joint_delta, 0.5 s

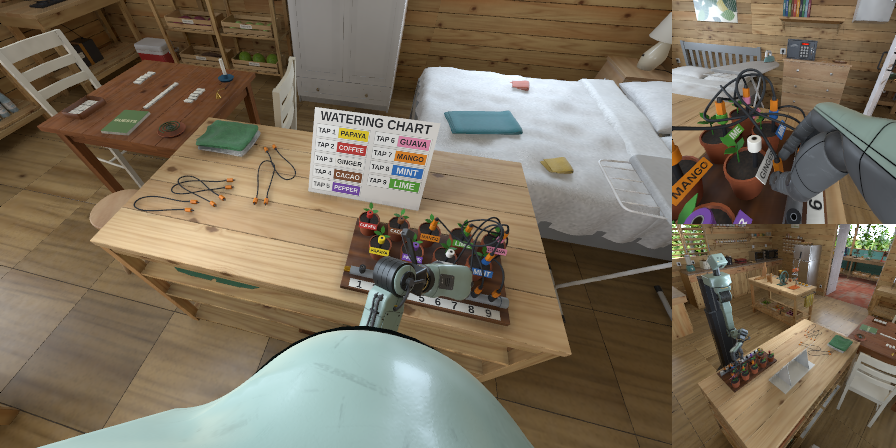R joints 7 -6 129 -43 -85 84, 513 -197 903, 53 -17 -83, -6 -98 17, 10, tips 19 36 148, 21 77 150, 8 53 90, -14 48 80. Torso joints 602. Base. Camera 102 18 1575, 59 15 -79, 25 -97 0

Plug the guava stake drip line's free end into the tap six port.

R502500497501503501495t500503500i500499499m500500500r500500500 B500500500
